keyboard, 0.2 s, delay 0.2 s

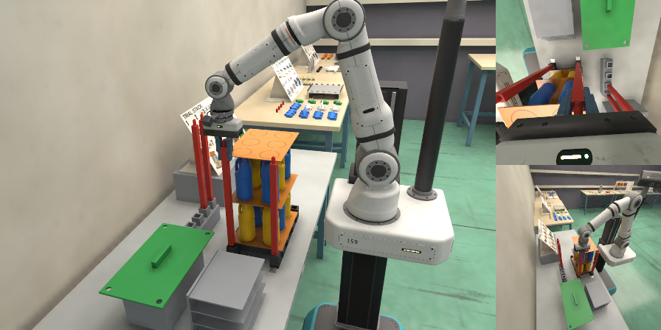R -92 473 1048, 0 100 0, -95 0 32, 19. Base. Camera 868, -2 43 90, 100 5 0

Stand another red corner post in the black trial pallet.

> f1 x6
